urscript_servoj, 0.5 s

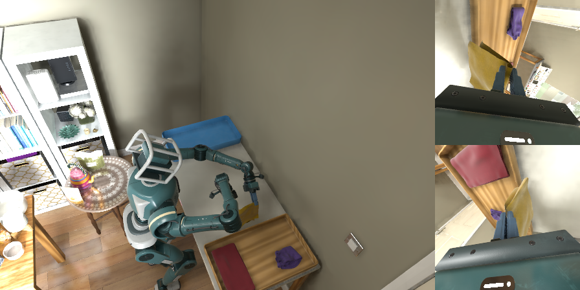R joints 117 28 -113 115 -89 99 -96, 420 -185 987, 19 -49 -85, 12 87 -48, 2. L joints 80 -2 -71 52 -75 61 44, 553 -180 987, -2 -77 -64, 1 -64 77, 12. Torso joints 356. Base. Camera -37 -936 2451, 27 62 -73, 93 -36 4
servoj([2.0397, 0.4965, -1.9793, 2.0061, -1.5504, 1.7305, -1.6784]) # right
rq_move(250) # right
servoj([1.3957, -0.0356, -1.2432, 0.9091, -1.3096, 1.0713, 0.7720]) # left
rq_move(227) # left
set_torso([0.356])
set_base([0.000, 0.000, 0.0000])

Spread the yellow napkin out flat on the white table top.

servoj([2.0582, 0.5686, -1.9959, 2.0588, -1.5804, 1.7328, -1.7134]) # right
rq_move(255) # right
servoj([1.4045, -0.0938, -1.2526, 0.8625, -1.3210, 1.0460, 0.7934]) # left
rq_move(239) # left
